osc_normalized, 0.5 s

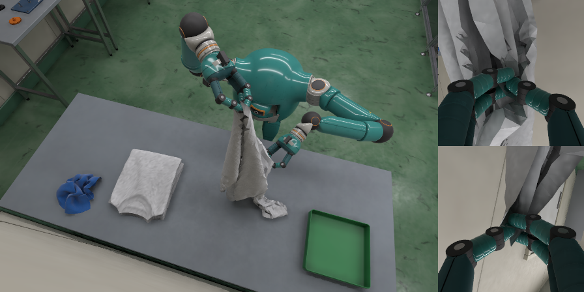R 587 -54 726, 61 70 -36, -79 56 -26, 0, tips 0 -4 142, 12 5 144, -12 8 145. L 544 80 355, 79 -48 -39, 59 76 26, 0, tips 0 3 141, 12 -4 144, -12 -7 145. Base. Camera 961 -3 1218, -45 -13 -88, -28 96 1

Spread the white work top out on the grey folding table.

[0.048, -0.185, -0.072, -0.385, -0.302, -0.017, 1.00, 0.000, 0.000, 0.000, 0.000, 0.000, 0.000, 0.000, 0.000, 0.000, 0.121, 0.394, 0.397, 0.416, -0.250, -0.110, 1.00, 0.000, 0.000, 0.000, 0.000, 0.000, 0.000, 0.000, 0.000, 0.000, 0.000, 0.000, 0.000]
